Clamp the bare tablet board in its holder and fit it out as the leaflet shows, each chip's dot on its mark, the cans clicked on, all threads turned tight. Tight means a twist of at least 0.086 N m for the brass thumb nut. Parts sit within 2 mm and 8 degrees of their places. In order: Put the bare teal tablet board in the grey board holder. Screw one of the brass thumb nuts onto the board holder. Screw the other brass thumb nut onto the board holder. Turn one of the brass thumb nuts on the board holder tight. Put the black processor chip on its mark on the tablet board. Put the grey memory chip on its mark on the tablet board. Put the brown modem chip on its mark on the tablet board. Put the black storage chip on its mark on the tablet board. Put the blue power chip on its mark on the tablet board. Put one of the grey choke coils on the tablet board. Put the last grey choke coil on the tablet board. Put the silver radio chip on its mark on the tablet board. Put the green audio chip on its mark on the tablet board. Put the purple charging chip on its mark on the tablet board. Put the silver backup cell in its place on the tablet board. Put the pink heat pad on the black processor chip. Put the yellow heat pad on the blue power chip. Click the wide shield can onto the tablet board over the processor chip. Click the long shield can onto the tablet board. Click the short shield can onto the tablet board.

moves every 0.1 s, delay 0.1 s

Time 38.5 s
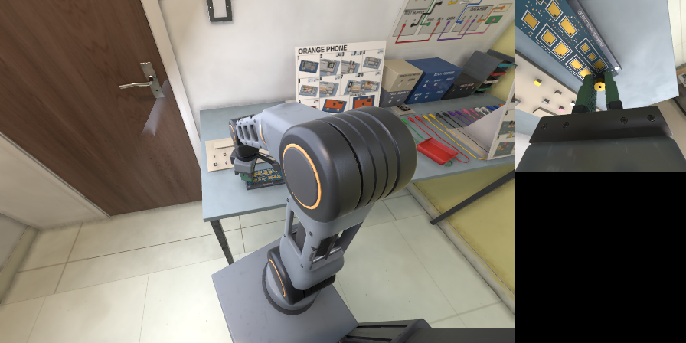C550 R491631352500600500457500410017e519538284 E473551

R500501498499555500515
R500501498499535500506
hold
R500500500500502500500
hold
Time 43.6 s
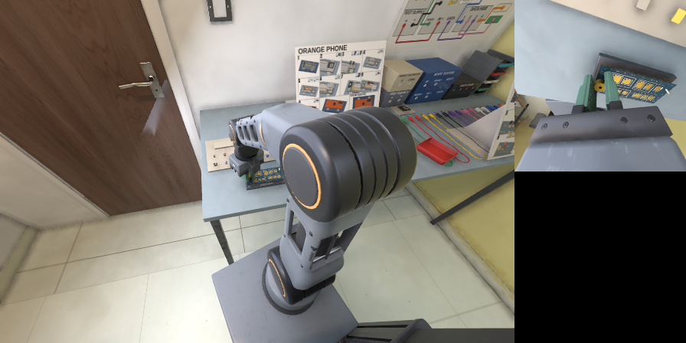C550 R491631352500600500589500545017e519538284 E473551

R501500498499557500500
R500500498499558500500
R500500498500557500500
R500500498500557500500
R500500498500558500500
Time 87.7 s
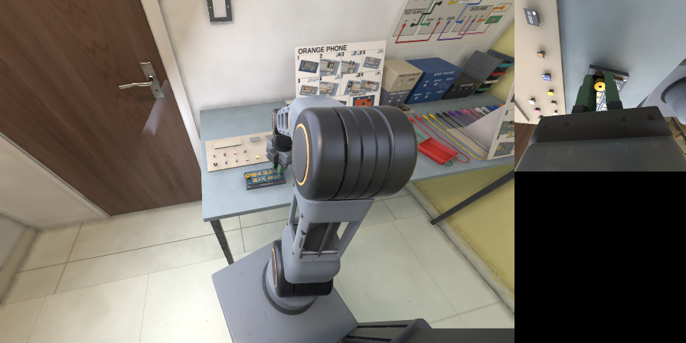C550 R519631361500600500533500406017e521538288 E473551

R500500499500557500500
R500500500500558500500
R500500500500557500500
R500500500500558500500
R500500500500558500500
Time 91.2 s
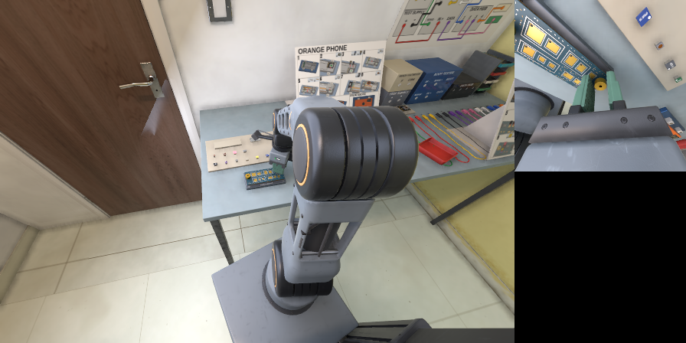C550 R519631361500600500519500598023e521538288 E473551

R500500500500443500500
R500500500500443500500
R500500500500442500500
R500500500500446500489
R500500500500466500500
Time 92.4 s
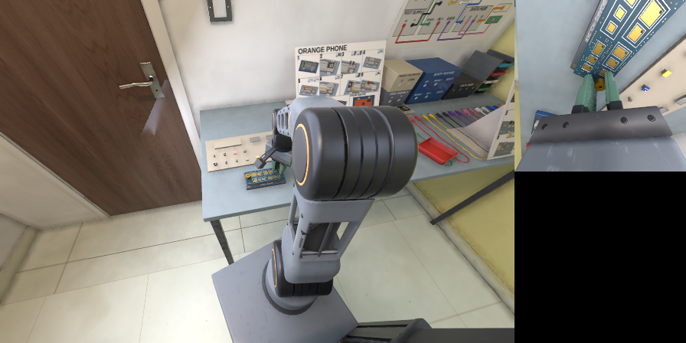C550 R519631361500600500419500558017e521538288 E473551

R500500500500500500500
hold
R500500500500504500500
R501500500500523500500
R501500500500544500500
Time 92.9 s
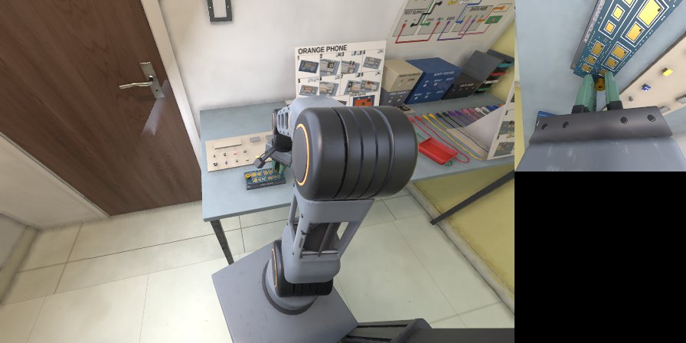C550 R519631361500600500427500568017e521538288 E473551

R501500500500555500500
R501500500500557500500
R501500500500558500500
R501500500500559500500
R501500500500558500500
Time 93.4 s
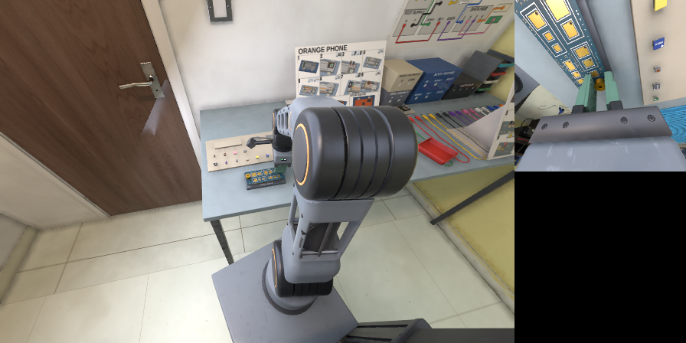C550 R519631361500600500520500598017e521538288 E473551

R501500500500558500500
R501500499500558500500
R501500499500559500500
R501500499500558500500
R500500499500558500500
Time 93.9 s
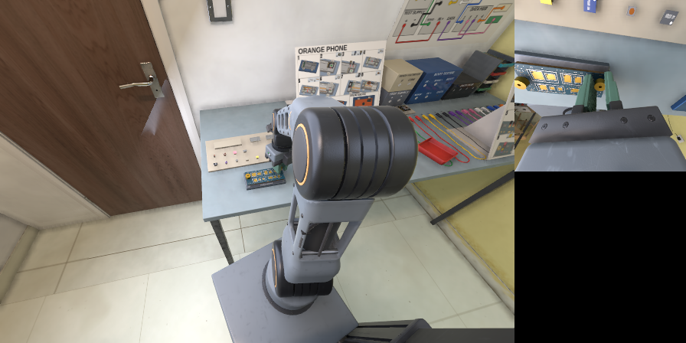C550 R519631361500600500595500532017e521538288 E473551

R500500499500558500500
R500500499500558500500
R500500499500557501500
R500500499500558501500
R500500499500559501500
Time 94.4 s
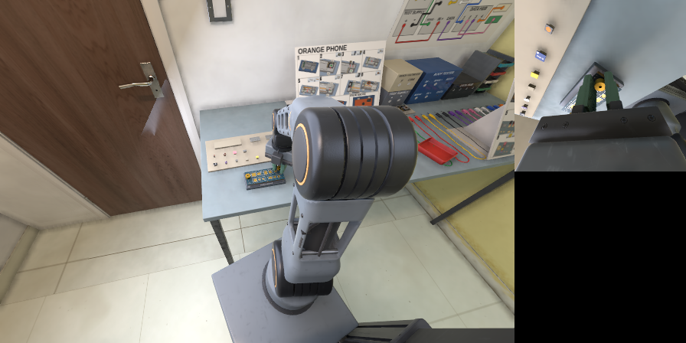C550 R519631361500600500576500435017e521538288 E473551

R500500499500558500500
R500500499500558500500
R500500499500557500500
R500500499500558501500
R500500500500558501500
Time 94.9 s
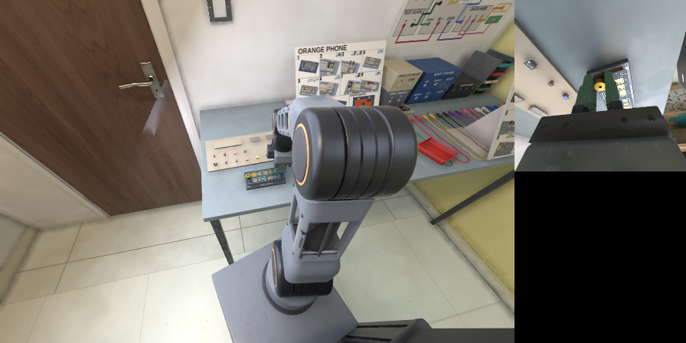C550 R519631361500600500482500402017e521538288 E473551

R500500500500558500500
R500500500500558500500
R500500500500557500500
R500500500500553500514
R500500500500535500505
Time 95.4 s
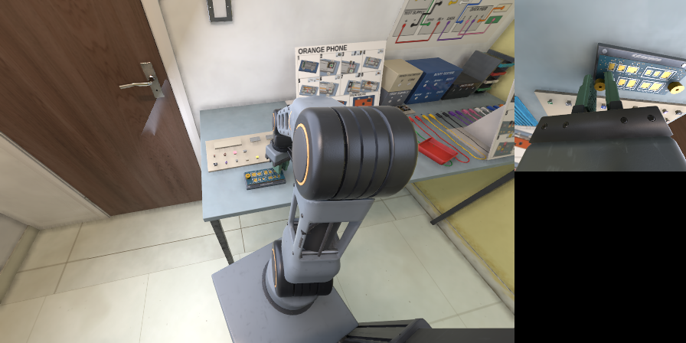C550 R519631361500600500407500464017e521538288 E473551

hold
R500500500500502500500
R500500500500496500500
R500500500500477500500
R500500500500455500500
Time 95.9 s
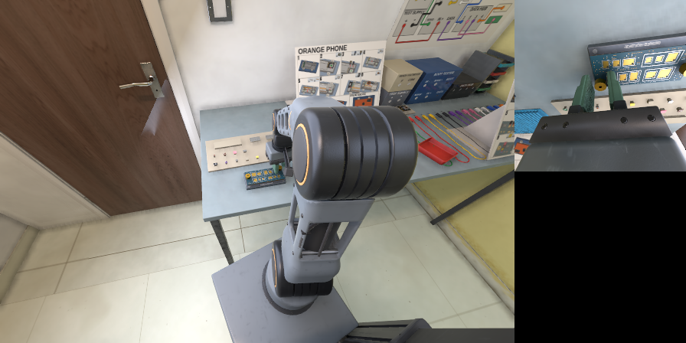C550 R519631361500600500410500455022e521538288 E473551

R500499500500444500500
R500499500500442500500
R500500500500442500500
R500500500500441500500
R500500500500441500500
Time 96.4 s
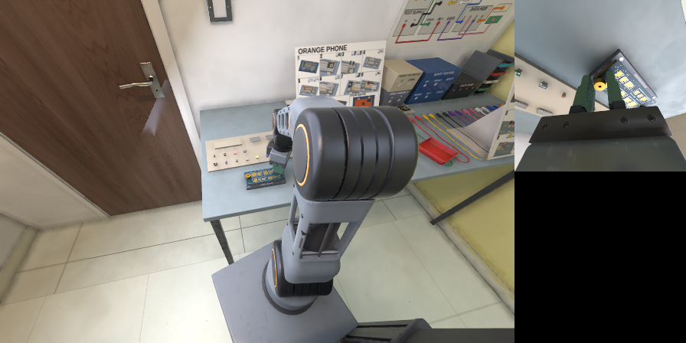C550 R519631361500600500484500401022e521538288 E473551

R500500500500443500500
R500500500500442500500
R500500500500441500500
R500500500500442500500
R500500500500442499500
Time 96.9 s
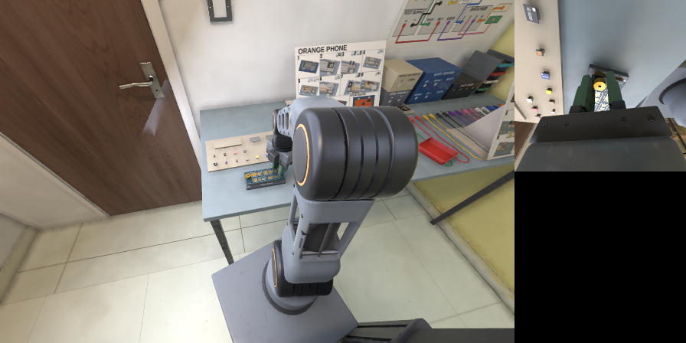C550 R519631361500600500577500436022e521538288 E473551

R500500500500442499500
R500500500500442500500
R500500500500443500500
R500500500500442500500
R500500500500442500500
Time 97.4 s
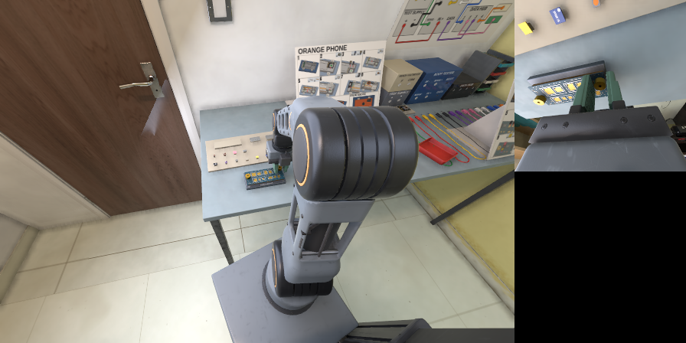C550 R519631361500600500594500535022e521538287 E473551

R500500500500442500500
R500500500500442499500
R500500500500442499500
R500500500500442500500
R500500500500442500500
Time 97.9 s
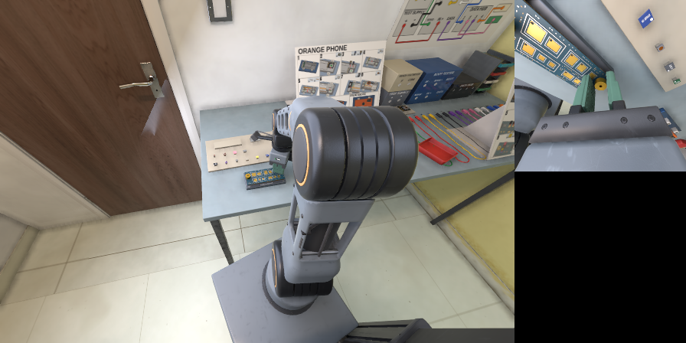C550 R519631361500600500516500599022e521538288 E473551

R500500500500443500500
R500500500500443500500
R500500501500442500500
R500500500500441500500
R500500500500442500500
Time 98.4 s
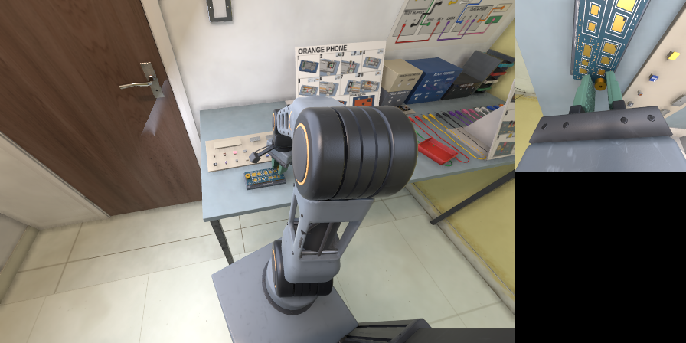C550 R519631361500600500423500564022e521538288 E473551

R500500500500446500490
R500500500500465500500
hold
R500500500500498500500
hold
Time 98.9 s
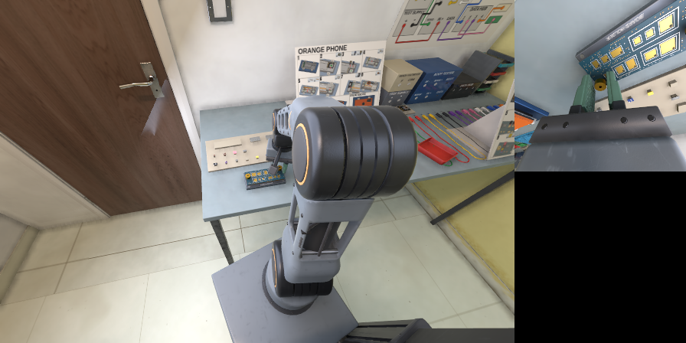C550 R519631361500600500401500517017e521538288 E473551

hold
hold
R500500500500500500494
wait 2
R500500500500525500500
R500500500500549500500
R500500500500561500500
R500500500500561500500
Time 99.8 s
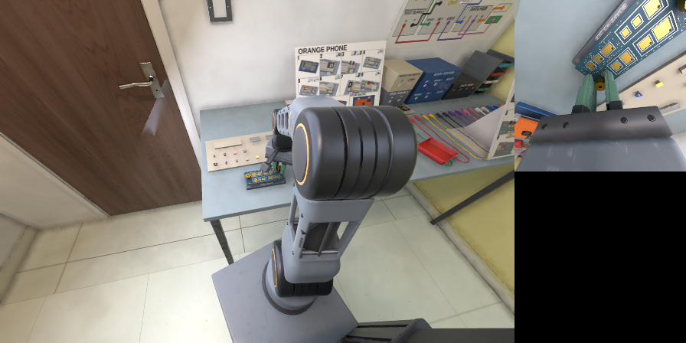C550 R519631361500600500425500566017e521538288 E473551

R501500500500562500500
R501500500500562500500
R501500500500562500500
R501500500500562500500
R501500500500561500500
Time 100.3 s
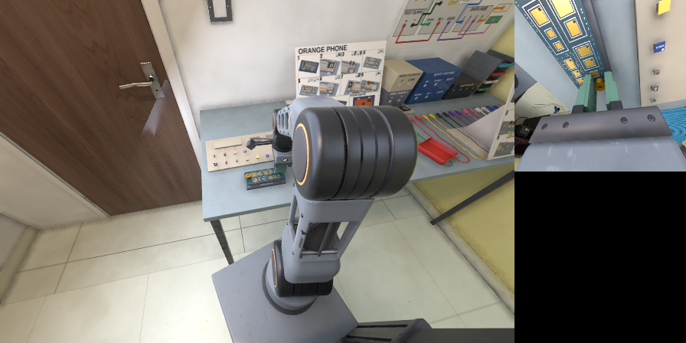C550 R519631361500600500527500596017e521538288 E473551

R501500499500562500500
R501500499500562500500
R501500499499562500500
R500500499499561500500
R500500499500561500500
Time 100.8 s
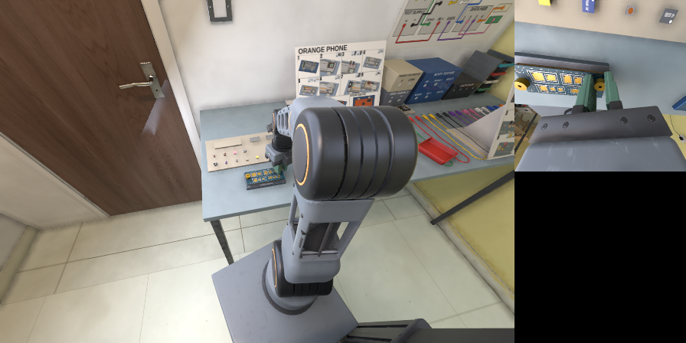C550 R519631361500600500596500529017e521538288 E473551

R500500499500562500500
R500500499500562500500
R500500499500562501500
R500500499500562501500
R500500500500562500500
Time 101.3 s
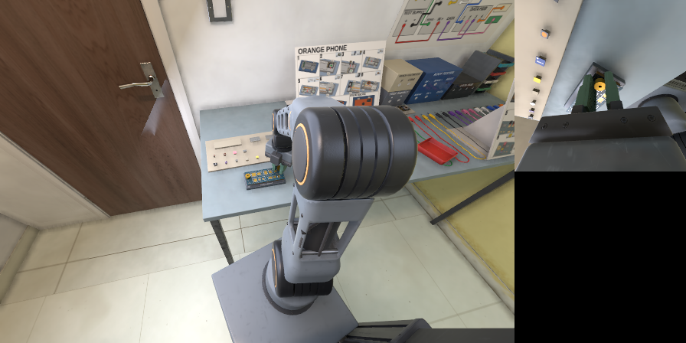C550 R519631361500600500569500428017e521538288 E473551

R501500500500562500500
R500500500500561500500
R500500500500557500500
R500500500500537500500
R500500500500515500500
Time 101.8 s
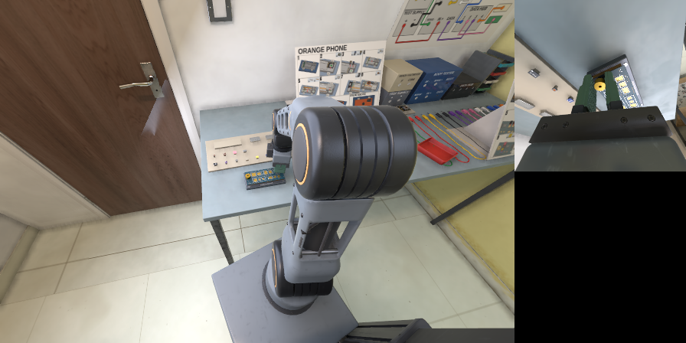C550 R519631361500600500469500405017e521538288 E473551

hold
hold
R500500500500500500514
R500500500500500500507
hold
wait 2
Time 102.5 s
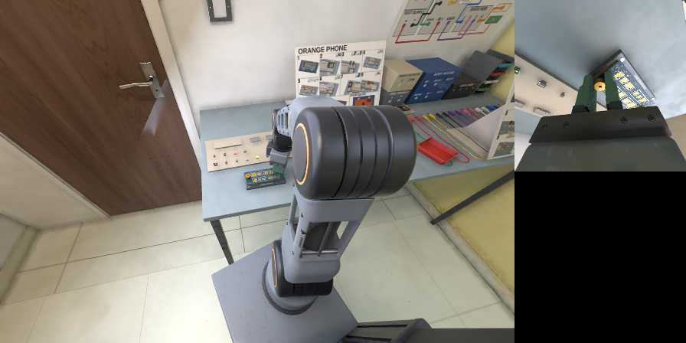C550 R519631361500600500466500406021e521538288 E473551

hold
hold
hold
R500499500500500500488
hold
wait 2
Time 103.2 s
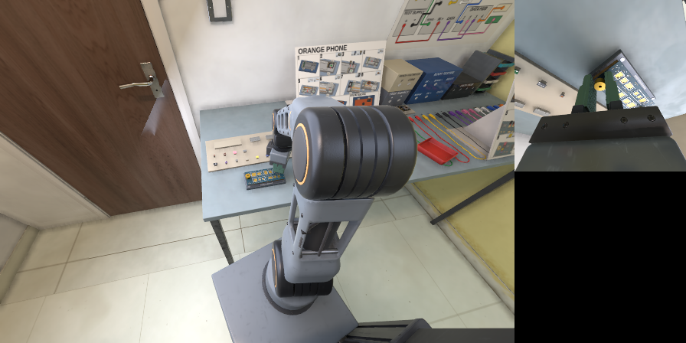C550 R519631361500600500466500406017e521538288 E473551

R500500500500507500494
R500500500500520500500
R500500500500529500500
R500500500500532500500
R500500500500526500500
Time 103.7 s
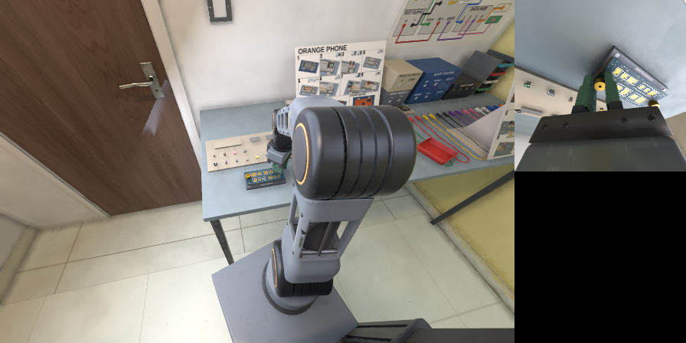C550 R519631361500600500436500423017e521538288 E473551

R500500500500514500500
hold
hold
R500500500500522500500
R500500500500541500500
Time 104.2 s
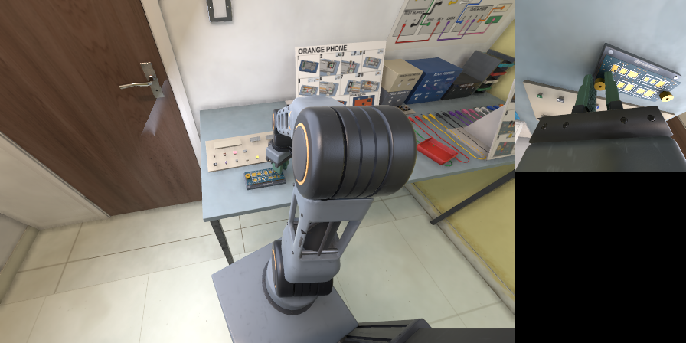C550 R519631361500600500420500440017e521538288 E473551

R500500500500533500500
hold
hold
hold
R500500500500501500514
R500500500500501500506
